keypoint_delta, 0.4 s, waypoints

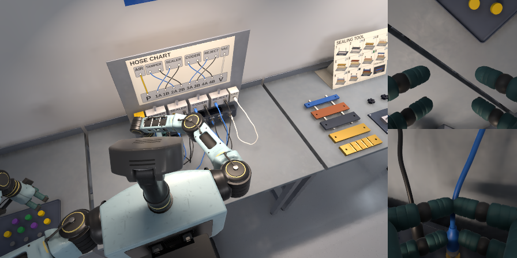R -196 1054 703, 40 90 16, -85 43 -30, 0, tips 19 -5 107, 19 7 108, -19 12 108, -19 -11 107. L -637 893 345, 8 99 12, -86 1 51, 40, tips 19 28 113, 19 -28 113, -19 -28 112, -19 28 112. Base. Camera 1115, -3 80 60, 100 4 0

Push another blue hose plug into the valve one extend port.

R496500513499499501499499501t500507495i500488490m500489492r500511492 L500500500497500502504500497t500500499i500500499m500500500r500500500 B500500500
